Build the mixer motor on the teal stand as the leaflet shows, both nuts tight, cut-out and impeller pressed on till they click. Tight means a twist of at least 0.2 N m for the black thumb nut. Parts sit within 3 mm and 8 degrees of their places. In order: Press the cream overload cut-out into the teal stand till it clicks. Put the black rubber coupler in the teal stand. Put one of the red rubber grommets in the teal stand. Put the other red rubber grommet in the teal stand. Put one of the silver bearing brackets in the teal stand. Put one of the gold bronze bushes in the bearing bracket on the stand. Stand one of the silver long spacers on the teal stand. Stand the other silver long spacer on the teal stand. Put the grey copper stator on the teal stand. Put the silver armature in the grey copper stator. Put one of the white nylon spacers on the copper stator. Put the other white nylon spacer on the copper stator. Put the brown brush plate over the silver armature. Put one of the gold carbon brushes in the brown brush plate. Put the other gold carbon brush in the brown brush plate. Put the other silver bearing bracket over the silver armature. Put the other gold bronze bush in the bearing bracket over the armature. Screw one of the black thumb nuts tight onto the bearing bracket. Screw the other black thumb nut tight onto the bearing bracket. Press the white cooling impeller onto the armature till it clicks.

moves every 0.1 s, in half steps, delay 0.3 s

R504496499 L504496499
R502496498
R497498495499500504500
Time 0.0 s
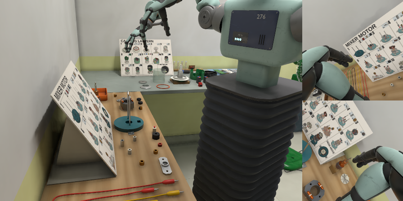C521 R485539511500600500417500444081t513490603i518589604m503589605e541440555 L503514427500600500583500556081t513510603i518411604m503411605e574462385

R488498491496498507500
R479498485495496511500e480540543 L502498500
R472500477495496513500e473558557
R470504471497496514500e463576561
R474510463499492512500e456592560
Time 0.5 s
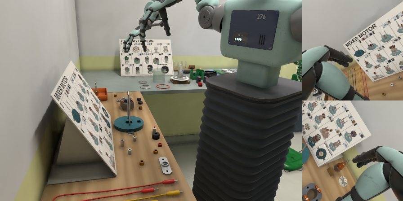C521 R482540509497600498418496443081t513490603i518589604m503589605e540442557 L504514427500600500583500556081t513510603i518411604m503411605e574462385

R482514453501488506500e449610552
R493518439502482500500e442624538
R508522428505474495500e438632519
R527522418508464492500e436630494
R544516407509454490500e436626473
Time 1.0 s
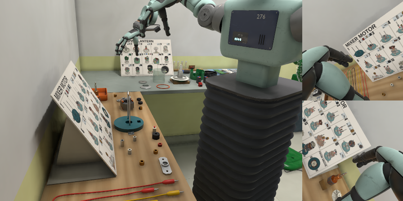C521 R475543499489599496423489437081t513490603i518589604m503589605e530464572 L503514427500600500583500556081t513510603i518411604m503411605e574462385

R557506402507444489500e439622451
R566498406506438491500e446610439
R571490416503434495500e456592432
R568484427499436496500e466578433
R560482442498446498500e473558437
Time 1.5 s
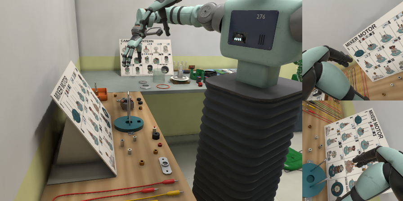C521 R485548475498600501456500410081t513490603i518589604m503590605e512499569 L503514427500600500583500556081t513510603i518411604m503411605e574462385

R549484456498456500500e481542447
R533486473498470500500e490528465
R517492488498486500500
R507496495
hold
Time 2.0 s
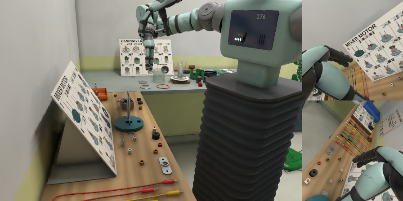C521 R500544458500600501507501400081t513490603i518589604m503590605e503518552 L503514427500600500583500556081t513510603i518411604m503411605e574462385

hold
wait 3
R506494499
hold
hold
hold
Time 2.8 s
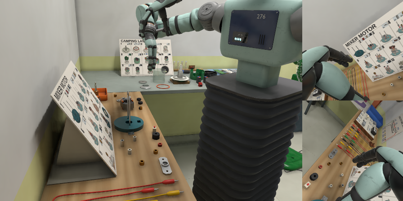C521 R501544457500600500510500401081t513490603i518589604m503590605e502520549 L503514427500600500583500556081t513510603i518411604m503411605e574462385

R502500498e498496502 L504502499
R502514498e494490507 L502514498e500508502
R502530498e490494508 L500530498e497516503
R502544500e490506508 L500544498e495526503
R502550500500500498500e490516506 L502550498e494532501
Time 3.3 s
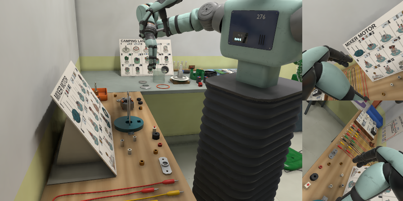C521 R501545457500600500510500401081t513490603i518589604m503590605e502519550 L503515427500600500583500556081t513510603i518411604m503411605e574462385

R502544500e491520504 L502544498e494532499
R502536498e491522502 L504536499e494530499
R504530499e492522500 L506530501e494526499
R504528501e493518503 L506528501e496524501
R504524501e491516502 L506524501e498520502
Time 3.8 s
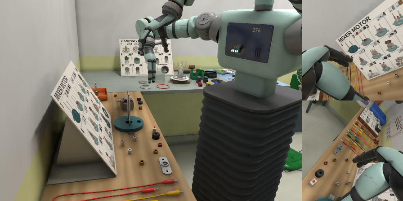C521 R501558457501600501510500401081t513490603i518589604m503590605e500521552 L503528427500600500583500556081t513510603i518411604m503411605e573469385

R504514501500500502500e491510502 L504512501e501514504
R504500501e496500501 L504498499e503502505
Re500496502 L504494499
hold
hold
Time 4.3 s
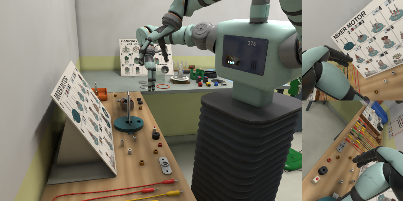C521 R501565457500600500510500401081t513490603i518589604m503590605e498525552 L503535427500600500583500556081t513510603i518411604m503411605e572474386

R502500498
B500499497
B501494486
B502486470
B503479455
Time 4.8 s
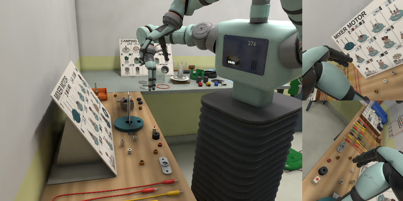C521 R501564457500600500510500401081t513490603i518589604m503590605e498524553 L503534427500600500583500556081t513510603i518411604m503411605e573473386

B503475444
B503471437
B504470434
B504471436
B503475444
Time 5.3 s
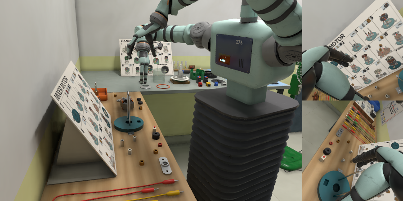C521 R493564482500600500494500400081t513490603i518589604m503590605e503524573 L491535452500600500591500542081t513510603i518411604m503411605e556473398

B502480455
B502486468
B501493485
hold
hold
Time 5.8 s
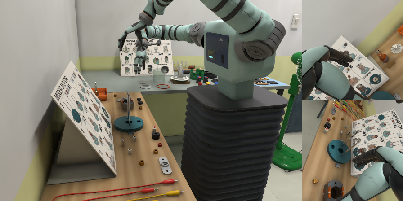C521 R489565516500600500475500403081t513490603i518589604m503590605e519524606 L480534487500600500597500524081t513510603i518411604m503411605e532473424

hold
hold
hold
hold
hold
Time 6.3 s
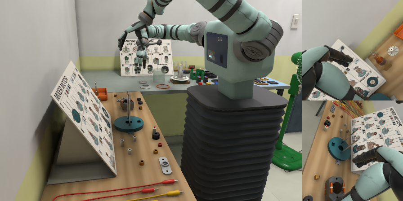C521 R489564519500600501472501404081t513490603i518589604m503590605e521524610 L480534491500600500598500521081t513510603i518411604m503411605e529473427

hold
hold
hold
Li501500500m501500500
Li502500500
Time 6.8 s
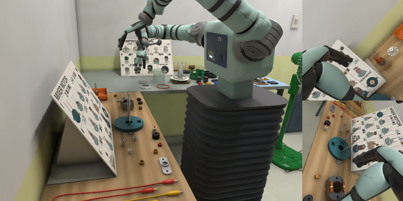C521 R489564520500600500472500404081t513490603i518589604m503590605e521524610 L480534491500600500598500521081t513510603i518411604m503411605e529473427

Lm502500500
hold
hold
hold
hold
L508508492t500496501i500507501m500504500
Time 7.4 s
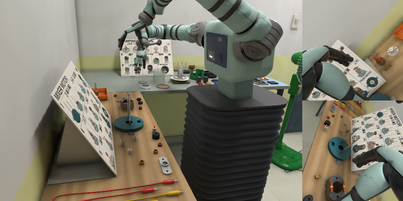C521 R489564520500600500472500404081t513490603i518589604m503590605e521524610 L480534491500600500598500521081t513510603i520411604m505411605e529473427

L515522481500502500500t500491501i500513501m500510500
L524542467500506500500t500489501i500514501m500512500
L533560454500506500500t500487500i500511500m500512500
L537572445500506500500t500489500i500511500m500512500
L540576443500508500500t500489500i500511500m500512500
L540578441500508500500t500487500i500511500m500512500
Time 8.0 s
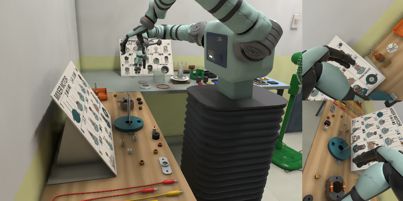C521 R489564520500600500472500404081t513490603i518589604m503590605e521524610 L482538489500600500598500520073t513505605i520421606m505417605e529475423

L540578443500506498500t500488500i500505500m500511500
L540578443500506498500i500505500m500505500
L540576443500508500500t500497500m500504500
L540576443500508500500t500498499i500503499
L540578441500506500500t501486497i499509498m500509498
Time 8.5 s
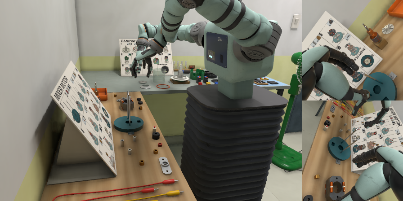C521 R489564520500600500472500404081t513490603i518589604m503590605e521524610 L492562472500600500599500512035t513485605i520438606m505437605e528485408

L540578441500506500500t500497499i500502499m500502499
L539576445500508500500t501489498i500505499m500505498
L534566450500506500500t499506501i501496501m500496501
L528556457498504500500
L521538470498504500500
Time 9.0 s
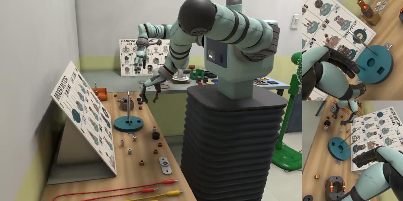C521 R489564520500600500472500404081t513490603i518589604m503590605e521524610 L502582458500600501600500506019t513476603i519444604m505444605e530502393

L514522483t500504501
hold
L502500498
hold
hold
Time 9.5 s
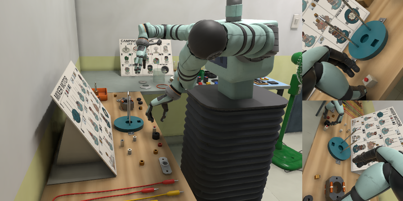C521 R489564520500600500472500404081t513490603i518589604m503590605e521524610 L509598446500600500600500501026t512480604i520442605m505441605e535513384

hold
hold
L502496500
L504494501
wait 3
L494508501500502500500
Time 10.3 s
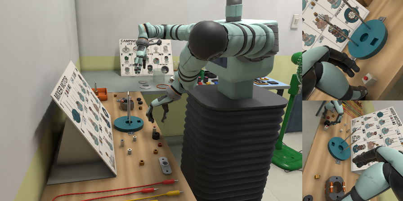C521 R489564520500600500472500404081t513490603i518589604m503590605e521524610 L509598446500600500600500501027t513481605i520441605m505441605e535513384

L487518503t500496500i500502500m500503500e492512506
L487528501502502500500i500501500m500501500e491518510
L492534500t501491498i499504499m500504499
L498528502t500499500i500501500m500501500
L502516500t500494498i500503499m500503499
L502506498t499503501i500500501m500501501
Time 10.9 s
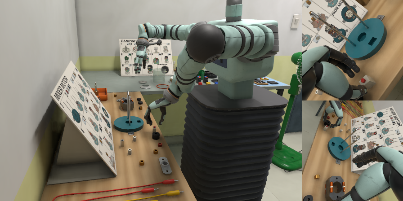C521 R489564520500600500472500404081t513490603i518589604m503590605e521524610 L507602447500600500600500500023t513478605i520442605m505442605e534516385

Lt500497500i500501500m500502500
Lt501492498i499504499m500504499
Lt500499500i500502500m500502500
Lt500498501i500503501m500504501
Lt500501500i500499500m500501500
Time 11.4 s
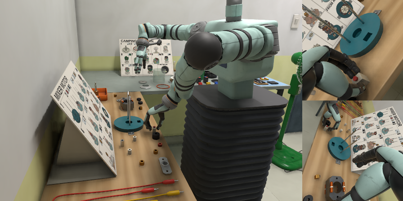C521 R489564520500600500472500404081t513490603i518589604m503590605e521524610 L506607447500600501600500499017t513475604i520444605m505445605e533520386

Lt500493498i500502499m500503498
Lt501487495i499505498m500505497
Lt501487495
Lt501488496i499507498m499506498
hold
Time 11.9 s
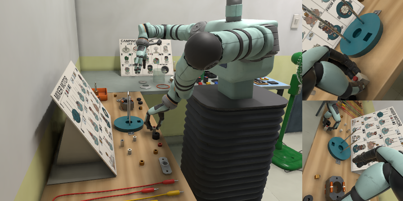C521 R489564520500600500472500404081t513490603i518589604m503590605e521524610 L506607447500600501600500499012t513472604i520447605m505448605e533520386

Lm499507497
hold
Lt501488496
L502494500
L500480502
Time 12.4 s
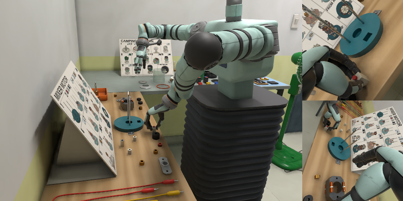C521 R489564520500600500472500404081t513490603i518589604m503590605e521524610 L506607447500600501600500499009t513470603i519447605m505448605e533520386

L494466507500498500500
L473466529500490502500
L449474554500484502500e455490562
L435482569502480502500e447494578
L435490567502480502500e456504576
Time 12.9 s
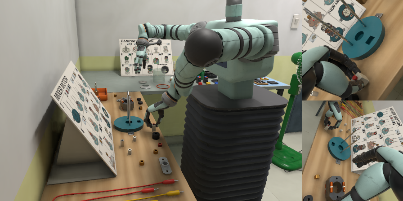C521 R489564520500600500472500404081t513490603i518589604m503590605e521524610 L506604447500600501600500500009t513470603i519447605m505448604e533517386

L460502542502486502500e474512551
L486510517
L500510502
hold
hold
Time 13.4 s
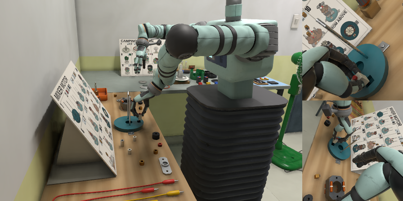C521 R489564520500600500472500404081t513490603i518589604m503590605e521524610 L491600463499600501599501516009t513470603i519447605m505448604e522517403

hold
L502498498t500488496m500506498
L502500498
L502502498
L502502498
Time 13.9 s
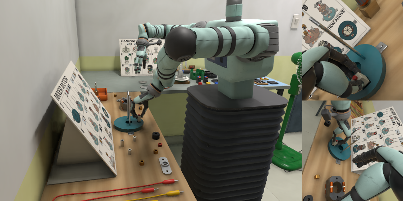C521 R489564520500600500472500404081t513490603i518589604m503590605e521524610 L490602464498600502599502516009t513470603i519447605m505448604e522518404

L502502498
L502502498
L502502498
hold
hold
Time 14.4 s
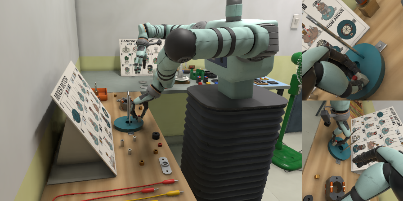C521 R489564520500600500472500404081t513490603i518589604m503590605e521524610 L490603463498600502599502516009t513470604i519447605m505448605e522519404

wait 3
L502496498
hold
hold
L502500498
L502504498
L502508498
L502512498
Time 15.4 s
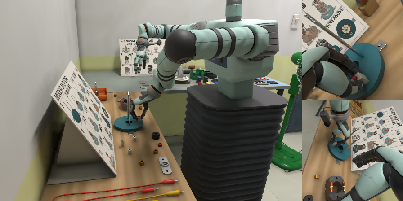C521 R489564520500600500472500404081t513490603i518589604m503590605e521524610 L490604463498600502599502516009t513470604i519447605m505448605e522520404

L502510498
L502506498
L502504498
hold
hold
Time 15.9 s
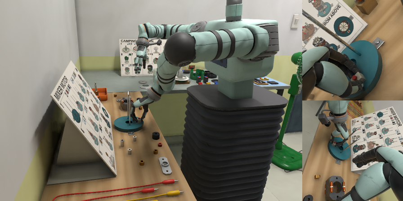C521 R489564520500600500472500404081t513490603i518589604m503590605e521524610 L490606463498600501599502516009t513470603i519448605m505448605e522522404

L502502498t499492497i500505499m500503499
L502500498t499495498i500503499m500502499
L502498498t499497499i500502499m500501500
L502494498t499499500i500501500
Lt499499500m500500501
L502494498t499500500i500501500
hold
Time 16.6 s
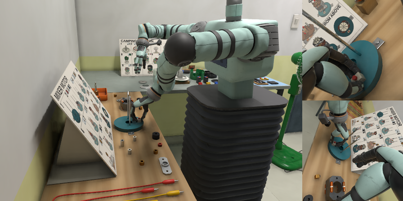C521 R489564520500600500472500404081t513490603i518589604m503590605e521524610 L490606463498600501599502516011t513471604i520447605m505448605e522522404

Li500501500m500501499
hold
Lt500501500
Lt500501500i500501500
Lt500499500i500500499m500500501
Lt500499500i500499500m500499500
Lt500501500i500498500m500498500
Lt500502500i500498500m500498500
Lt500503500i500498500m500497500
Lt500504500i500499500m500498500
Lm500499500
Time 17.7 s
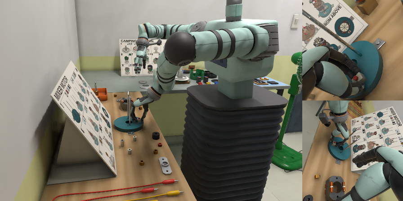C521 R489564520500600500472500404081t513490603i518589604m503590605e521524610 L490606463498600502599502516015t512473604i520445605m505445605e522521404

L502494500
L502486500t501501500
L502478498
L502474498
L504474499
L502482498
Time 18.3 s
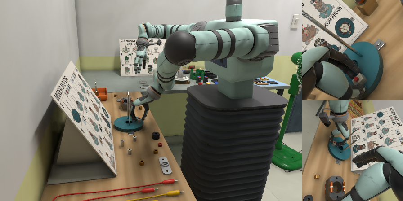C521 R489564520500600500472500404081t513490603i518589604m503590605e521524610 L490605464498600502599502516020t512477604i520444605m505444605e522521404

hold
hold
hold
L528494502e497494503
L552492497500498500500t500504500i500497500m500497500
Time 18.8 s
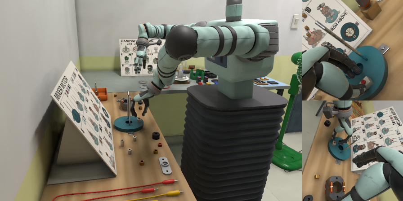C521 R489564520500600500472500404081t513490603i518589604m503590605e521524610 L490600463498600502599502516020t513477604i520444605m505444605e522517403

L555492467498496500500t500509500i500491500m500491500
L550494435495496497500t500510500i500491500m500491500
L547498418495496497500
L544500414495496497500e543488438
L538500425495496497500e539482447
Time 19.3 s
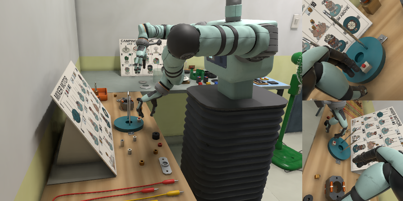C521 R489564520500600500472500404081t513490603i518589604m503590605e521524610 L500599459498600501598502518030t513482604i520439605m505439606e523516401

L530498439497496497500
L522498458
L512498474496498499500
L507498489
hold
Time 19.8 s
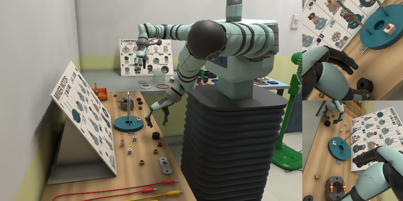C521 R489564520500600500472500404081t513490603i518589604m503590605e521525610 L509599440500600497598500521040t513487604i520435605m505434606e534513385

L502498500
hold
L500500498t500497501i500503500m500503500
L492516498t500496500i500502500m500502499
L484532496t500492500i499504500m500504499
L488534497t500499500i500501500m500501500
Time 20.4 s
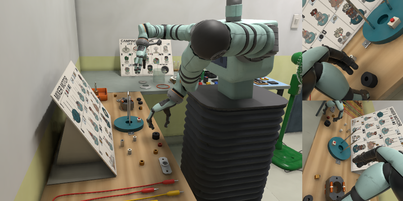C521 R489564520500600500472500404081t513490603i518589604m503590605e521524610 L511599437501600495598500522040t513487604i520435605m505434606e536513383

L498530500t500495500i500503500m500503500
L502516500t500502500i501500500m500500501
hold
Li500499500m500499500
Lt500497500i500503500m500503500
